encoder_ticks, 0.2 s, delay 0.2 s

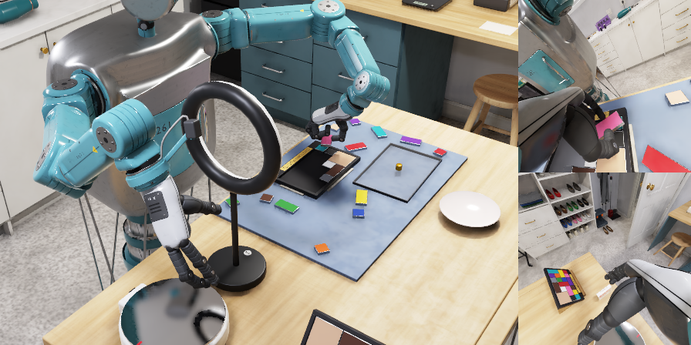R joints 103 43 -39 52 57 -102 71, 631 -432 329, 25 61 -76, 50 -75 -44, 96, tips 15 -12 123, 21 106 124, 4 106 125. L joints 102 54 -106 95 122 -98 -112, 386 305 50, -6 12 -99, 89 46 0, 12, tips 17 -27 107, 17 -65 109, 7 -44 64. Torso joints 283. Base. Camera 1172 -1025 1010, -50 66 -57, 80 60 -1
3216,2540,1605,2636,2691,886,2858,96,15,-12,123,21,106,124,4,106,125,3208,2663,837,3124,3438,936,775,12,17,-27,107,17,-65,109,7,-44,64,283,0,0,2048

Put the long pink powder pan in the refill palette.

3216,2540,1605,2638,2692,885,2858,96,15,-12,123,21,106,124,4,106,125,3207,2506,807,3117,3373,879,661,0,17,-32,105,18,-57,105,7,-45,63,283,0,0,2048
